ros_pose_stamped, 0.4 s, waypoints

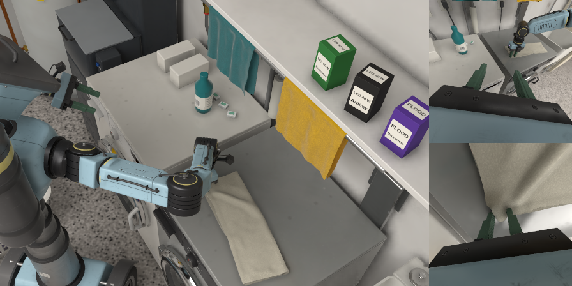R 226 -552 19, 0 0 -100, -82 -57 0, 27. L 270 -170 298, 17 -88 -45, -99 -15 -7, 58. Camera -727 -746 1422, 63 11 -77, 21 -98 3
right_pose: {position: {x: 0.2258, y: -0.5523, z: 0.0189}, orientation: {x: -0.887, y: 0.462, z: 0.000, w: 0.002}}
right_gripper: {position: 0.0274}
left_pose: {position: {x: 0.2700, y: -0.1699, z: 0.2976}, orientation: {x: 0.633, y: -0.568, z: 0.418, w: 0.320}}
left_gripper: {position: 0.0583}

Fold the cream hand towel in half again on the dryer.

right_pose: {position: {x: 0.2394, y: -0.5466, z: 0.0162}, orientation: {x: -0.883, y: 0.470, z: 0.002, w: 0.005}}
right_gripper: {position: 0.0245}
left_pose: {position: {x: 0.2701, y: -0.1701, z: 0.2975}, orientation: {x: 0.633, y: -0.568, z: 0.417, w: 0.320}}
